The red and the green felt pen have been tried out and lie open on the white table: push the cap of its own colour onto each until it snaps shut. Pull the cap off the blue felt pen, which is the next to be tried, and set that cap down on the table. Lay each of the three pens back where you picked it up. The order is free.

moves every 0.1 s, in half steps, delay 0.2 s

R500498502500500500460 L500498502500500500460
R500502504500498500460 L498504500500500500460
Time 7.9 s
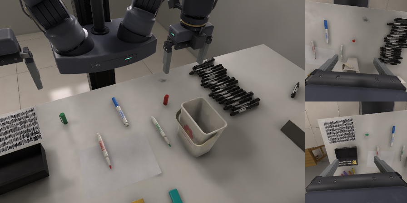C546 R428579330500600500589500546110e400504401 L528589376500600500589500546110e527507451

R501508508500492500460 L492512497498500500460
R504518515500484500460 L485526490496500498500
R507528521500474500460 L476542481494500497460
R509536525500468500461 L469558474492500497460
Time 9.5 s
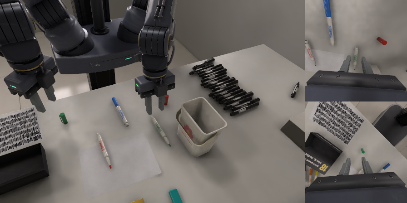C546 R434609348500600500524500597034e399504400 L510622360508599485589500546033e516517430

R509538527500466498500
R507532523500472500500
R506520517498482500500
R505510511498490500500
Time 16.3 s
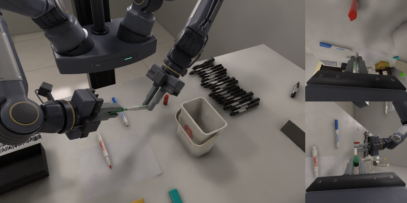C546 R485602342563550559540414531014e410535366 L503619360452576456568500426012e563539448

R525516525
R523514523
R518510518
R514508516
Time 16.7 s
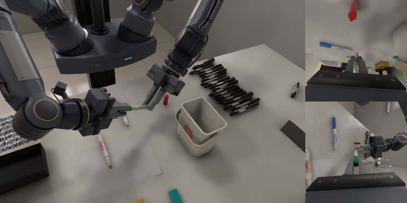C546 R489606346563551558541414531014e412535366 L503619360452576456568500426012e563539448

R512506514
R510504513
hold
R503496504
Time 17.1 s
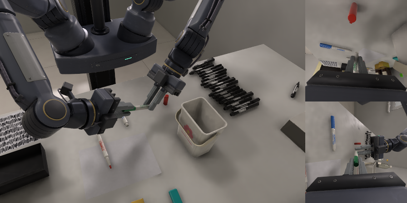C546 R491608348563552558541414531014e413535366 L504619360452576456568500427012e564540449

R498494500
R494492497
R493490495
hold
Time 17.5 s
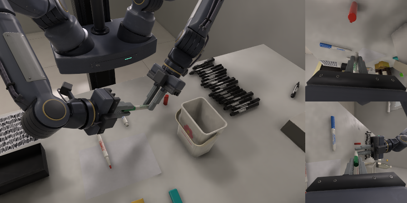C546 R491607348563551558541414531014e413535366 L504619360452576456568500427012e563539449

hold
hold
R498496500502500498521
hold
hold
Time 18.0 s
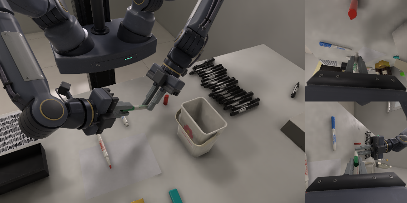C546 R490607347563551558541414532014e413535366 L503618359452576456568500427012e563539448

hold
hold
hold
R496496500 L503502504
R489492495 L511508509
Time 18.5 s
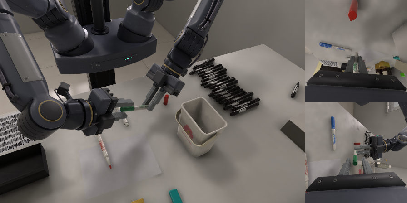C546 R490606347563551559540414531035e412536366 L503619360452576456568500426012e563539448

R482486486498502502500 L515512510504494499500
R476482481493502505500 L512508503508482497500
R474482479490504513500 L509504495512472498500
R476488481485504520500 L507502491514468498500
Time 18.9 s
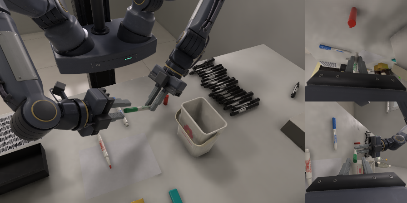C546 R488605345563552558541414531035e412535366 L505621361454577456570501429012e564540449

R478494481483506524500 L509502489515464496500
R480502483481506524500 L509502491515464496500
R480510485481506524500 L507504491515464496500
R483516488481506526500 L507506491517464496500e447470473
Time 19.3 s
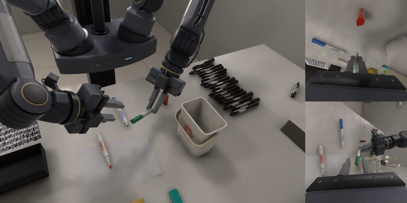C546 R482603340556568548555426539035e412528371 L507622359468583455586506450012e552528444

R487518490483506526500 L507506493517464496500e447476473
R489520493483504526500 L508508497514464498500
R487522492481506526500 L506510499514462498500
R487524494481506524500 L506510501515464496500
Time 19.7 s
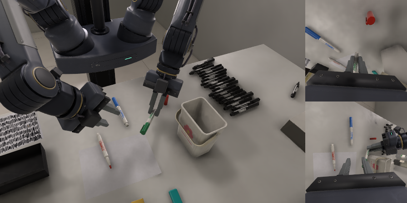C546 R480606337546581538568441544035e415524374 L509623357479588458596509472012e543523440

R487528494481506524500 L504510500517464496500
R487528492481506526500 L504512502517464496500
R485528492481506526500 L504512502517464496500
R485528492483506526500 L503512504514464498500
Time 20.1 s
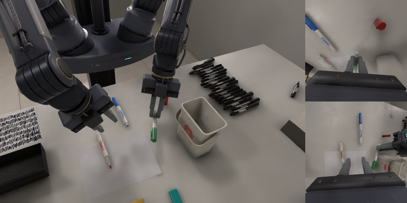C546 R477612336532591525578460548035e419521378 L510626356491593464600509498012e532520435

R485526492483506526500 L503514506514464498500
R487526494481506526500 L503514506515464496500
R487524494481504524500 L501512506515464496500
R487520494483504520500e544500518 L503512506514468498500
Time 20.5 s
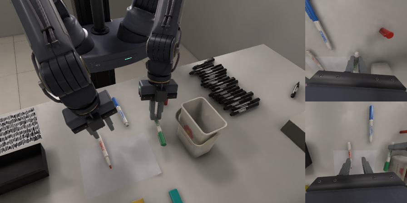C546 R474618334515598512586481548035e426519381 L511629357501596474597505525012e523519431

R490516497488504517500e539502513 L501516506512474498500
R496510498493504511500 L501522504506484499500
R496504500495502507500 L500524502
L502520502500498500500
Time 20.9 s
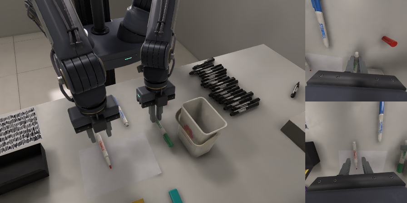C546 R472622332502600501588498547035e434518385 L511632358508598484589500545012e516522426

L500512502500500500521
hold
hold
hold
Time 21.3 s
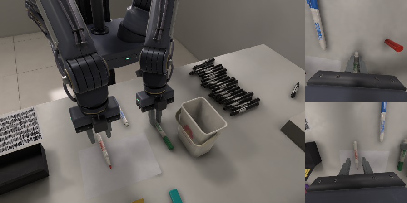C546 R471623332500600500589500546035e435518386 L511636358508598484588500547012e515524423

hold
hold
hold
hold
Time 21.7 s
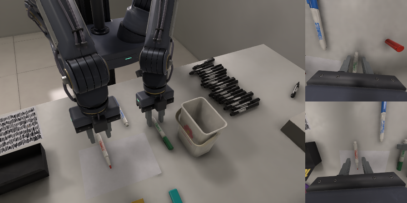C546 R471623332500600500589500546035e435518386 L511636358508598484589500546033e515524423

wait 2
L500486504
L497472506500498500500
L495460507502488502500
L497458510502478502500
L499458510501470504500
L498464514503466504500
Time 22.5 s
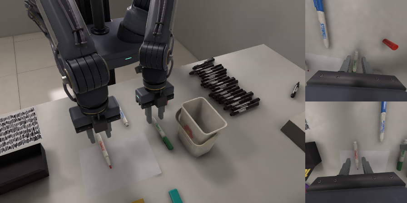C546 R471623332500600500589500546035e435518386 L511631359508599485587500549033e515521426

L506470519503462504500
L509476523503462504500
L511482526501462506500
L511488526503462506500
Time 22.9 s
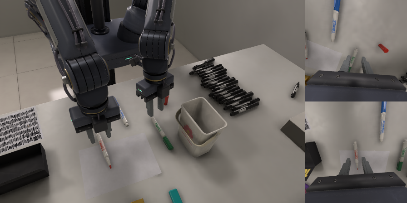C546 R471623332500600500589500546035e435519386 L511623362508599489570502571033e513516430

L511492526503462504500
L513492526503462504500
L514492530501462504500
L516494532501462504500
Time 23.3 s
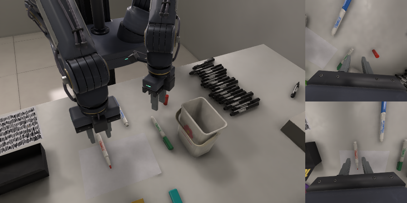C546 R471623332500600500589500546035e435519386 L513621366507599493552503586033e513515432

L516494532503462506500
L518494533503462506500
L518494533503462504500
L516494532503462504500
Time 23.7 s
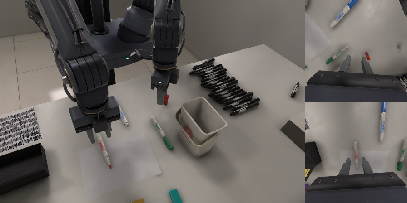C546 R471623332500600500589500546035e435519386 L516620372505600496527503596033e513512435

L514494532503464504500
L514494530501466504500
L509494521501476504500
L506496513502486502500
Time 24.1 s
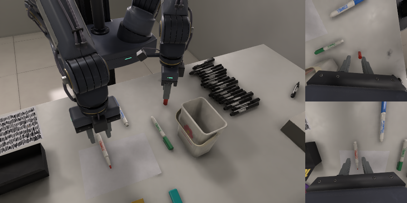C546 R471623332500600500589500546035e435519386 L520619378502600499499501600033e514510439

L503498506500492500500
hold
L500498502500500500500
hold
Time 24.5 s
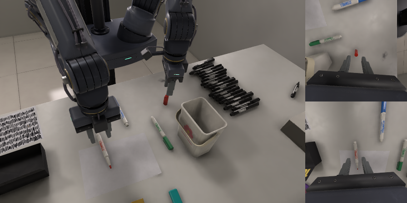C546 R471623332500600500589500546035e435519386 L521619381500600500486500599033e514509441

hold
R500508502 L500508502
R500520502 L500520502
R501534504 L500534502
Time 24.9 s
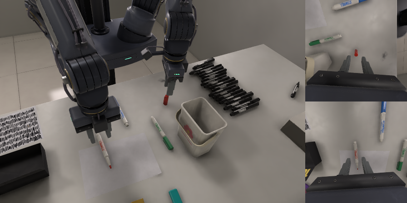C546 R471623332500600500589500546035e435519386 L521618381500600500487500599033e514509441

R501540504 L500540502
R501540504 L498542502
R500540502 L498540502
R500532502 L500532502
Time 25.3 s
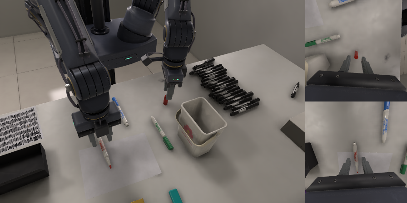C546 R472630332500600500589500546035e438522383 L521626381500600500487500599033e514512436

R500522502 L500522502
R500510502 L500512502
hold
hold
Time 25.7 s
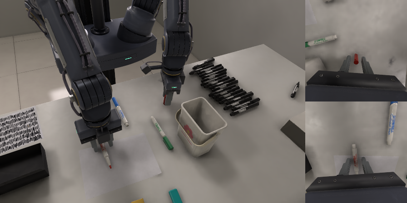C546 R472636333500600500589500546035e439524381 L521632381500600500487500599033e515514433

R500498502500500500466 L500498502500500500466
hold
hold
hold
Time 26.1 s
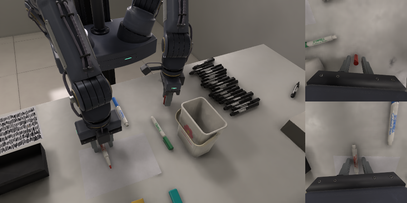C546 R472636333500600500589500546035e439525381 L521632381500600500487500599032e515515433

hold
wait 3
R500484502 L500486502
R500468502500498498500 L498470502500500502500
R501450504497488494500 L496450500499502512500
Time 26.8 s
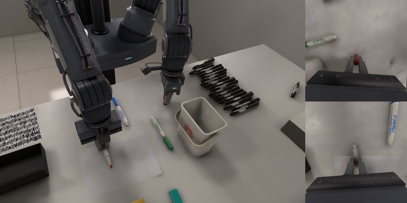C546 R472636333500600500589500546013e439524381 L521632381500600500487500599013e515514433

R507444507493476489500 L496438498499504524500
R516444518490468487500 L501434492498504532500
R521452529490466485500 L504436486497506536500
R528456538490464483500 L504434480499506536500
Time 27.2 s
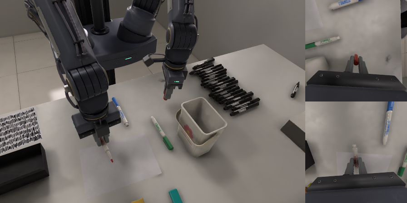C546 R473626333505600497583497556013e432518385 L521622381489599500488499599013e522511440

R529460542490464485500 L507434477499506536500
R530460546490464485500 L507432475499504538500
R530460548490466485500 L509432477497504538500
R532458548490466483500 L509430477497506538500
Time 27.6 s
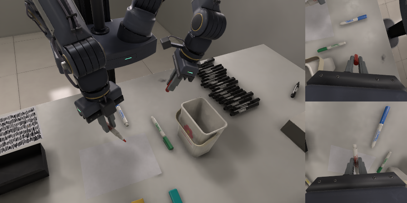C546 R478619340516598493568494573013e426512389 L522610377467595500492498600013e529513443

R532458548490464483500 L509430475497506536500
R532458548492464485500 L509430475499506536500
R530458548492466485500 L507430477499506536500
R532458548490466485500 L505436478499506538500
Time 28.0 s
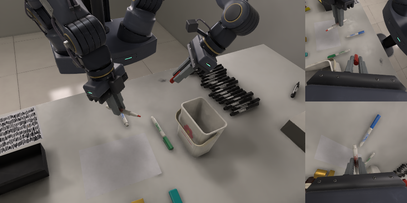C546 R484610350530595491546493588013e418507394 L524595372444583500497498600013e537517442

R532458550490464485500 L501442480499504538500
R530460548490466485500 L486464486499504536500
R527462546492468485500 L471482492500504532500
R520470535493476489500 L466498498499504524500
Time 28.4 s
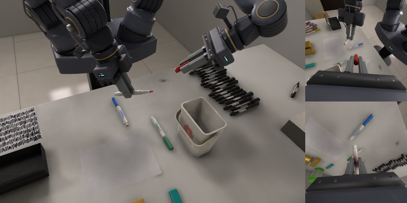C546 R491602359541591494523496597013e411505398 L526582367424565502501499600013e543525438

R513482522497486494500 L476506501500502514500
R506492513499492496500 L486506502
L494502501500500502500
hold
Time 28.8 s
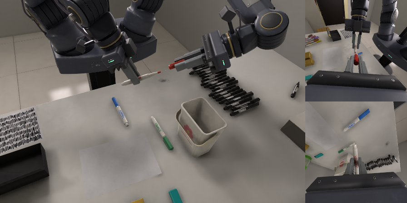C546 R496596367549587498504500600013e407504399 L520581366414550504504500600013e546530435

hold
L486506502
L473512503500498500500
L463516503
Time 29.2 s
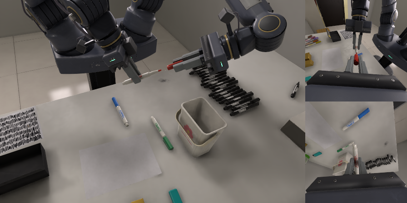C546 R496596367550587498503500600013e407504399 L520581366414550503504500600013e546530435

L463518503
L463520503
L465518504
L469514504
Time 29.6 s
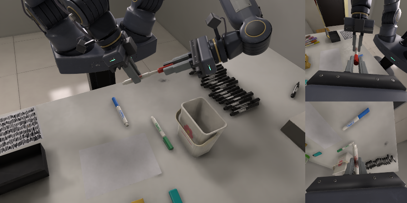C546 R496596367550587498504500600013e407504399 L513585366413550503503500600013e545528436

R500498502 L475510503498500500500
L482508502
L482508502
hold
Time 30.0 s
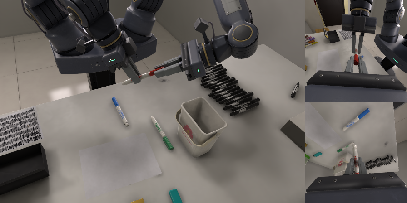C546 R495596367550587498504500600013e407504399 L508588366414550503503500600013e543527436

hold
L494498501
L500494500
L506492501
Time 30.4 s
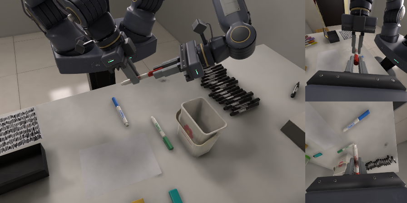C546 R495596367549587498504500600013e407504399 L507588366414550503503500600013e543527435

L508492501
L506494501
L504496500
hold
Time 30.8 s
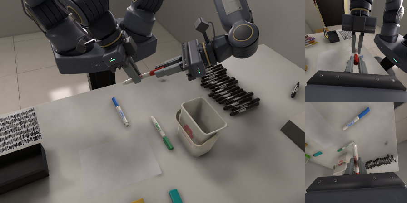C546 R496596367550586498504500600013e407504399 L508587366414550503504500600013e543527435

hold
L502496500500500500521
hold
hold
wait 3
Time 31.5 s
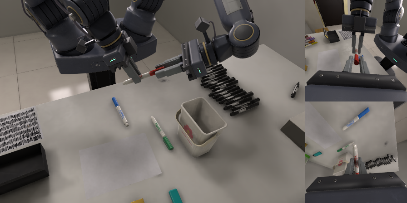C546 R496596367550587498504500600013e407504399 L508587366414550503504500600027e543528435

R494502501 L504496502
R484508500 L512492501
R477514493502506502500 L524486501498496500500
R474520483503514506500 L536478499496492500500
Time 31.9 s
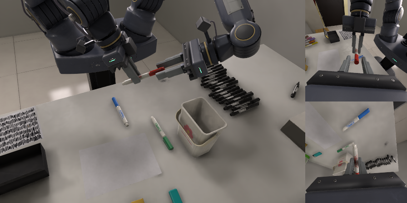C546 R495596367550587498503500600013e407504399 L509587366414550503504500600034e543528435

R473526470507524511500 L546478502492486497500
R474530463508530513500 L548488506488480497500
R473532458508532515500 L542502515485476494500
R472532454508532515500 L537516523485474494500
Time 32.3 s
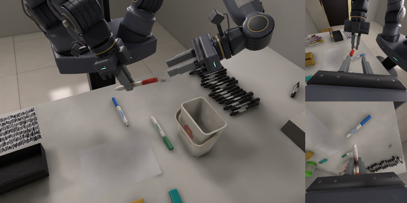C546 R490601362545589496516497599013e407505398 L517583366414551495496504600034e545526439

R472534454508534515500 L532526530485472494500
R472534454508534515500 L530532534485474494500
R471532456508534515500 L532532536485474494500
R471532456510532515500 L530532536485474494500
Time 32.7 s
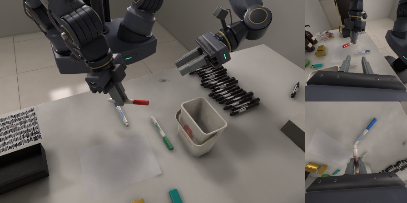C546 R484609353533594492539494592013e413506396 L525587371419553473478516596034e548520450

R469534456510534515500 L532534536485472494500
R471534456508534513500 L530532534485474494500
R471532458508534515500 L526528532487478494500
R473530460508532515500 L519520525491484495500
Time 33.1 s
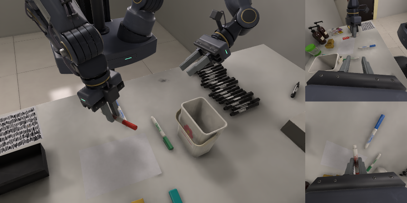C546 R479616343521597493560493579013e421510392 L531594378429552453461527588034e549516462

R474534463508532515500 L514514516494488497500
R478538469508532513500 L507506509496494498500
R481544477508532513500 L501502504
R487546488508530513500
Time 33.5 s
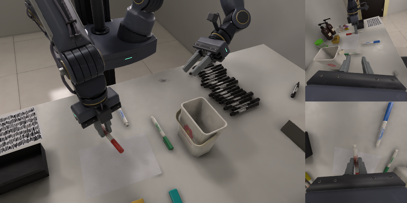C546 R474623335509599495578496563013e429515387 L535598382436550442453534581034e550515468

R494544497507524511500
R498538500
R498528502500504502500
R498520502
